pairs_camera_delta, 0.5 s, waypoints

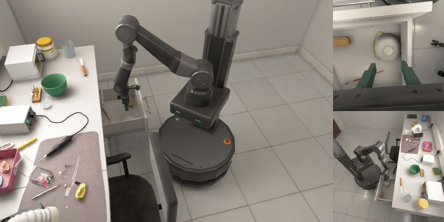R -261 -34 1651, 0 69 73, 25 70 -67, 53. Camera 1689, 1 -69 -72

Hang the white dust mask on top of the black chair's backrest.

position x=-2 y=+72 z=+74 rotation rx=+0.0 ry=-0.3 rz=+0.3
